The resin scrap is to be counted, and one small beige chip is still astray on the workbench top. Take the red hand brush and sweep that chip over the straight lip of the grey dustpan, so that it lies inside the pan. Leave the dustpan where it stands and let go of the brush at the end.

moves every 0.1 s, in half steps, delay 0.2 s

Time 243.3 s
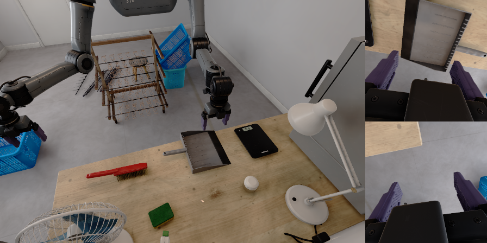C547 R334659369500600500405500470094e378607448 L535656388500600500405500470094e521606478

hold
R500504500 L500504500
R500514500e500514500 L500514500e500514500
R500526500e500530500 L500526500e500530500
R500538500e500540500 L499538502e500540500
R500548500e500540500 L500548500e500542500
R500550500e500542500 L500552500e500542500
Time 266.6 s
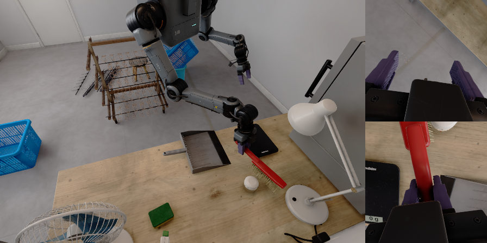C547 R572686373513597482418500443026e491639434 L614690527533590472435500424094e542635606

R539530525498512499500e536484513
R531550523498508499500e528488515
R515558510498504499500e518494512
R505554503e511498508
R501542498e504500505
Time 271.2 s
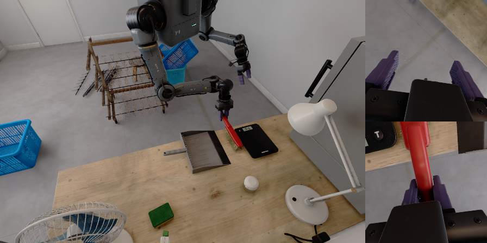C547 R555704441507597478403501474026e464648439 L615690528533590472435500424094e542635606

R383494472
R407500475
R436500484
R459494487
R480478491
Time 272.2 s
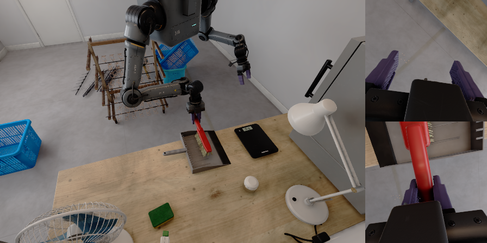C547 R519695432506598479403500474026e437641423 L614691527533590472435500424094e542635606

R586500509
R595500510
R593504509
R588510508
R578518507
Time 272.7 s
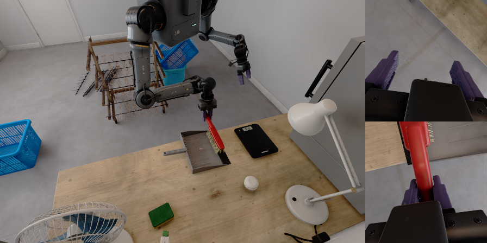C547 R540694435505598479403499474026e458646429 L615690527533590472435500424094e542635606

R568522504
R551520502
R536514501
R516508500
hold
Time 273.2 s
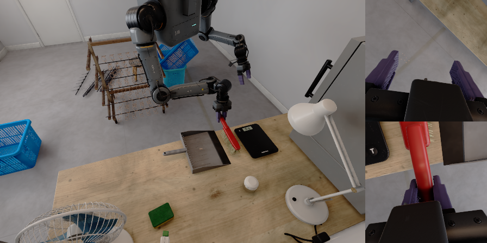C547 R558700436505598479403500474026e472648441 L615690527533590472435500424094e542635606

hold
R501498498
hold
hold
hold
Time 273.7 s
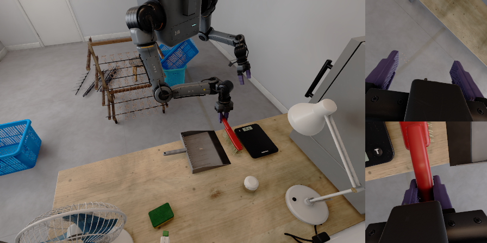C547 R559700436505598479403500474026e472648441 L614690527533590472435500424094e542635606

R502498496
hold
hold
hold
R500506500
R500512500
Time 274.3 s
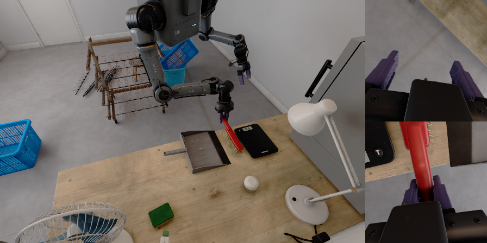C547 R560700436505598479403500474026e472648441 L614690527533590472435500424094e542635606

R499514502
R499512502
hold
hold
hold
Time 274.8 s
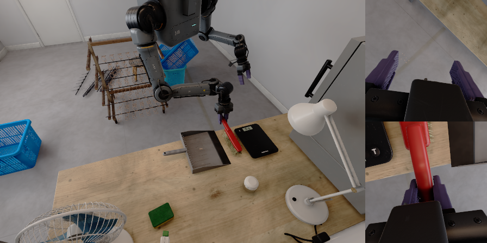C547 R559703437506598479403500474026e472648444 L614690527533590472435500424094e542635606

hold
R501500498500500500523
R501498498500500500535
R500482504
R500460509500500500540
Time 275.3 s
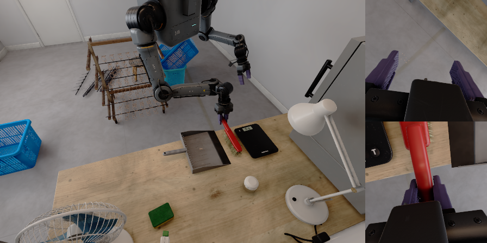C547 R559703436505598479403500474027e472648444 L615690527533590472435500424094e542635606

R497440514500500500539
R494428520500500500533e519476435
R491426529e522470437
R489428537502500501508e524472447
R490438536e522476462
